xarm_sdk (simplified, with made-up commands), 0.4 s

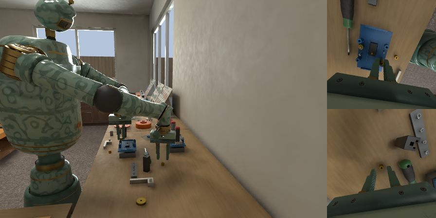R 544 -117 824, 0 0 -100, -98 21 0, 32. L 342 45 867, 1 0 -100, -100 -5 -1, 13. Base. Camera 455 -958 1216, 11 97 -20, 99 -11 1
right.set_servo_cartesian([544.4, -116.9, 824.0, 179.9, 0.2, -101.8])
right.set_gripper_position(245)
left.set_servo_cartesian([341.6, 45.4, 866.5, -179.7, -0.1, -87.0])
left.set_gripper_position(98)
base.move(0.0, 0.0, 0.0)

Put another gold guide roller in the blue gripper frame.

right.set_servo_cartesian([544.4, -116.9, 824.2, 179.9, 0.2, -101.8])
left.set_servo_cartesian([340.0, 45.3, 860.1, -180.1, -0.4, -87.0])
left.set_gripper_position(0)
base.move(0.1, 0.0, 0.0)
